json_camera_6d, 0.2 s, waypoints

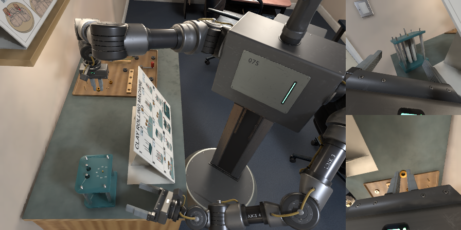R -336 -123 1060, -7 64 77, -100 0 -10, 18. L -123 277 800, -95 -28 14, 22 -31 92, 110. Base. Camera 920, 7 -64 -77
{"right": {"position": [-0.336, -0.123, 1.060], "rotation": [0.060, 0.771, -0.634, -0.995, -0.002, -0.096], "gripper": 0.018}, "left": {"position": [-0.123, 0.277, 0.800], "rotation": [0.213, -0.910, -0.355, 0.223, -0.308, 0.925], "gripper": 0.110}, "base": [0.000, 0.000, 0.000]}

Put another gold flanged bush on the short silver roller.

{"right": {"position": [-0.323, -0.096, 1.020], "rotation": [0.068, 0.771, -0.634, -0.995, 0.005, -0.101], "gripper": 0.000}, "left": {"position": [-0.123, 0.277, 0.800], "rotation": [0.212, -0.911, -0.355, 0.223, -0.308, 0.925], "gripper": 0.110}, "base": [0.000, 0.000, 0.000]}
